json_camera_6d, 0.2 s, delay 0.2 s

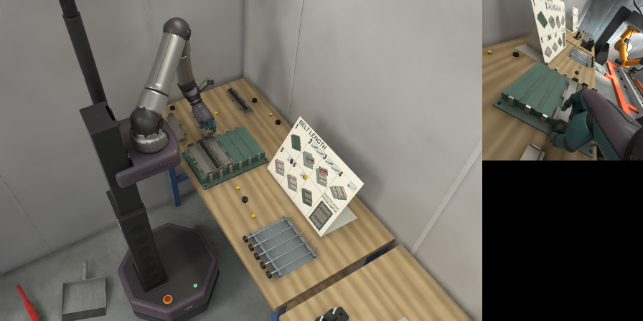R -142 -161 1964, 16 58 80, 50 65 -57, 31, tips 16 15 124, 15 78 125, 6 44 74, -10 41 65, -21 40 59. Base. Camera 1488, 1 -66 -75
{"arm": {"position": [-0.142, -0.161, 1.964], "rotation": [0.852, -0.489, 0.189, 0.500, 0.648, -0.575], "gripper": 0.031, "thumb": [0.016, 0.015, 0.124], "index": [0.015, 0.078, 0.125], "middle": [0.006, 0.044, 0.074], "ring": [-0.010, 0.041, 0.065], "little": [-0.021, 0.040, 0.059]}, "base": [0.000, 0.000, 0.000]}

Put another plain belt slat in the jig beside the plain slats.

{"arm": {"position": [-0.201, -0.216, 2.041], "rotation": [0.880, -0.389, 0.273, 0.473, 0.661, -0.582], "gripper": 0.030, "thumb": [0.016, 0.015, 0.124], "index": [0.015, 0.078, 0.125], "middle": [0.006, 0.044, 0.074], "ring": [-0.010, 0.040, 0.066], "little": [-0.021, 0.040, 0.059]}, "base": [0.000, 0.000, 0.000]}
